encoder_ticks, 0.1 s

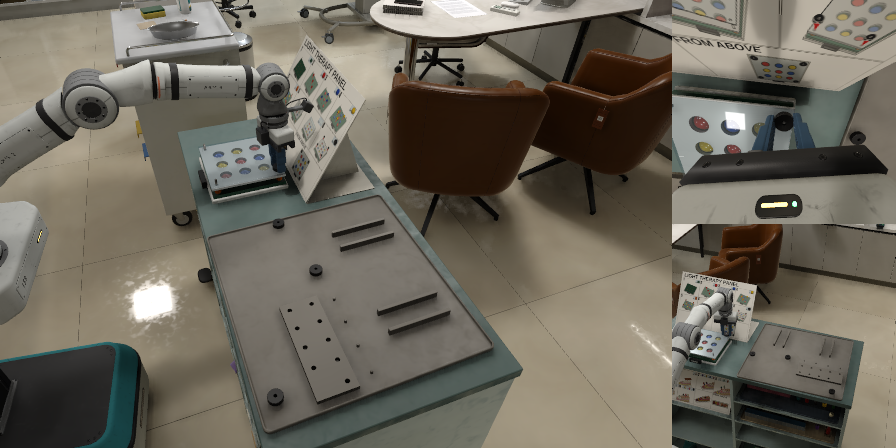R joints -9 59 41 0 80 -11, 785 113 72, 0 0 -100, 34 -94 0, 25. Torso joints 455. Base. Camera 691 -918 781, 18 73 -66, 97 -22 1
1948,2716,2514,2049,2960,1924,25,455,0,0,2048

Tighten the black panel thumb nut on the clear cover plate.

1948,2716,2514,2048,2960,2242,0,455,0,0,2048
